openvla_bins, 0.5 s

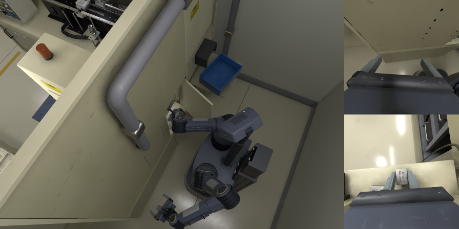R -21 25 2057, -37 14 92, 48 -82 31, 33. L -83 540 1466, -49 -10 86, 63 -73 28, 110. Camera 1919, -7 -39 -92

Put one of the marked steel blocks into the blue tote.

132 124 107 128 130 133 0 128 128 128 128 128 128 255
